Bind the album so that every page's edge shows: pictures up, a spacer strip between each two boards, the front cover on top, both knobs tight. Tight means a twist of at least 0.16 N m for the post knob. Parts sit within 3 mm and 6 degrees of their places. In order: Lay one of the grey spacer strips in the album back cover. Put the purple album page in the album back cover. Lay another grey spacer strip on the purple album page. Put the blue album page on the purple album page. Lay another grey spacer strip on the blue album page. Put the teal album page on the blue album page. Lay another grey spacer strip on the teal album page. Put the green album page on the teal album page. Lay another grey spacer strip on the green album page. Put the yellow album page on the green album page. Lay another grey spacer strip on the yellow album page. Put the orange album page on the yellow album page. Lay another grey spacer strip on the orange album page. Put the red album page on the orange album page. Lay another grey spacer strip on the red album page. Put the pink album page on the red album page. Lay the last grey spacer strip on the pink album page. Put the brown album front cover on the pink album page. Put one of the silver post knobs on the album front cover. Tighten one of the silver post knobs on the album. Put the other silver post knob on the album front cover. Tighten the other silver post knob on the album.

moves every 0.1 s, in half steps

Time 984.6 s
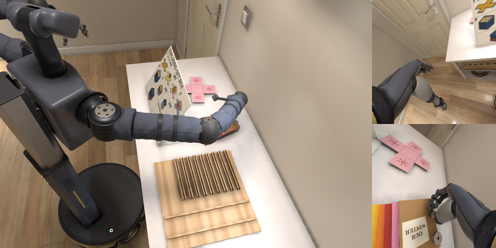C551 R571735462501600500514499599012t518532623i524563626m504554621r490543556l478542551e529663374 L377678523500600500433500426096t515512623i521394624m504394625r487393622l472396602e287633472

R498500499i496475489m501494497
R498498499t507533485i496473489m501497499
hold
Rt503531485m500498500
Rt500530486m500500501
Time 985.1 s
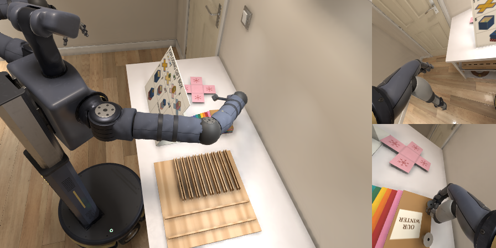C551 R571735462500600500514500599010t523534623i516566626m505551621r490543556l478542551e529663374 L377678523500600500433500426096t515512623i521394624m504394625r487393622l472396602e287633472

Rt498530486
Rt498523491i504477491
Rt500508498i502492498
Rt501499500i499501500m500501500
Rt500498500i497502500m500502500
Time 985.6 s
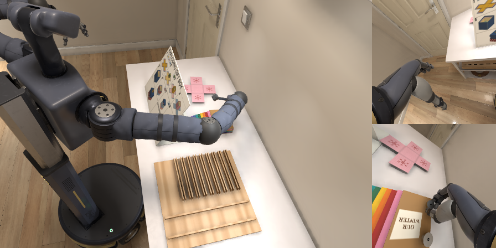C551 R571734462500600500515500599013t524532623i518568627m505551621r490543556l478542551e529663374 L377678523500600500433500426096t515512623i521394624m504394625r487393622l472396602e287633472

Rt500497500i499503500m500504500
Rt500496499i499503499m500505500
Rt496489501i501510499m500518503r500500503l500499504
Rt494490501i504506499m501523504r500499504l500499503
Rt494493501i504502499m502523503r500498507l501498505
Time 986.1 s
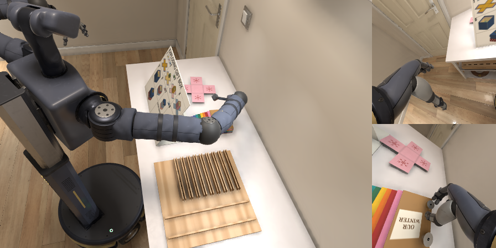C551 R571734462500600500515500599038t519521624i520577625m505572624r490542559l478541554e529663374 L377678523500600500433500426096t515512623i521394624m504394625r487393622l472396602e287633472

Rt496497501i504498500m501508502r500499504l500500503
R500500500500502500500t497499500i503498500m501500501r500501503l500500503
R500500500500516500500t498499500i502499500r500500502l500500502
R500496500500530500500m500498500r500500502
R500494500500538500500l500500501
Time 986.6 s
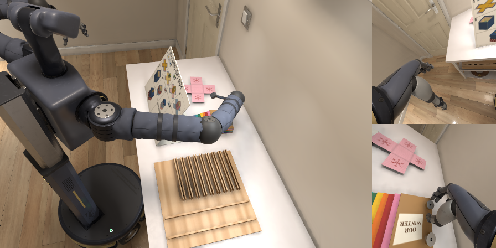C551 R571734462500600500529500596040t515519624i523574625m506575625r490541564l478540558e529661373 L377678523500600500433500426096t515512623i521394624m504394625r487393622l472396602e287633472

R500494500500538500500r500499501l500500501e499464502
R498498501500538500500r500499501
R498500501500538500500
R498500501500540500500r500500501e499488504
R500500500500540500500l501499501 Le500500500
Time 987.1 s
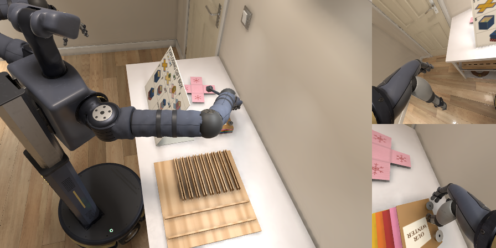C551 R571734462501600500560500580040t515519624i523574625m506575625r490540566l478540559e529653374 L377678523500600500433500426096t515512623i521394624m504394625r487393622l472396602e287634472

R500500500500540500500e500498508
R499498502500538500500
R498504501501538502500
R501498502500536500500
R500500500500524500500
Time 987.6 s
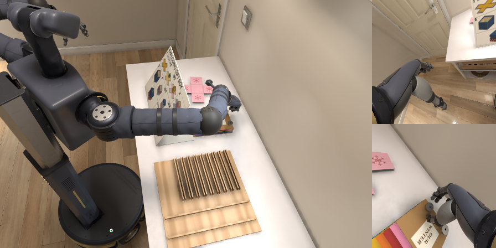C551 R571734462500600500583500555040t515519624i523574625m506575625r490540566l479539560e529653377 L377678523500600500433500426096t515512623i521394624m504394625r487393622l472396602e287633472

hold
hold
hold
hold
R497500503500510500500
R493500504500520500500
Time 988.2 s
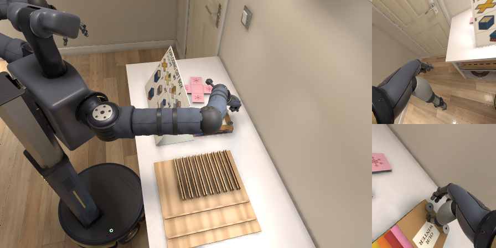C551 R571734462500600500586500551040t515519624i523574625m506575625r490540566l479539560e529653378 L377678523500600500433500426096t515512623i521394624m504394625r487393622l472396602e287633472

R493500504500528500500
R495500504500532500500e497492526
R497500503498534501500 Le500498500
R498498501498532501500e498498530
R500498500500522500500
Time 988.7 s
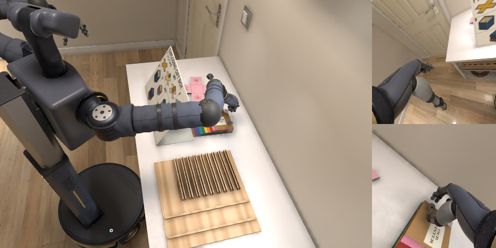C551 R569733464500600500597500525040t515519624i523574625m506575625r490540566l479539560e529652384 L377678523500600500433500426096t515512623i521394624m504394625r487393622l472396602e287633472

hold
hold
hold
hold
Rt500504500i500496500m500496500
Rm500495500
